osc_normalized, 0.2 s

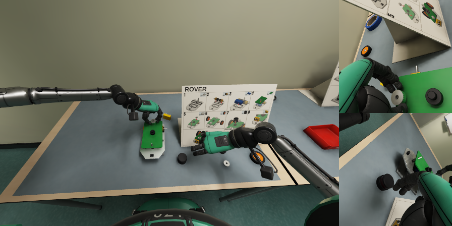R 319 -162 882, 27 6 -96, -6 100 5, 80, tips 15 -1 124, 24 94 125, 6 94 126, -10 40 66, -21 39 60. L 476 66 897, 1 0 -100, -45 89 0, 26, tips 17 -27 124, 23 -67 125, 6 -69 126, -10 -43 56, -22 -42 51. Base. Head -2 42. Camera 118 -3 1340, 68 -2 -73, -3 -100 0

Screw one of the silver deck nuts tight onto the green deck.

[0.000, 0.000, 0.000, 0.000, 0.000, 0.000, -0.66, 0.000, 0.000, 0.000, 0.000, 0.000, 0.000, 0.000, 0.000, 0.000, 0.000, 0.000, 0.000, 0.000, 0.000, 0.000, -0.005, -0.005, -0.004, 0.002, 0.002, 0.389, 0.46, 0.000, 0.000, 0.000, 0.000, 0.000, 0.000, 0.000, 0.000, 0.000, 0.000, 0.000, 0.000, 0.000, 0.000, 0.000, 0.000, 0.000, 0.000, 0.000, 0.000]
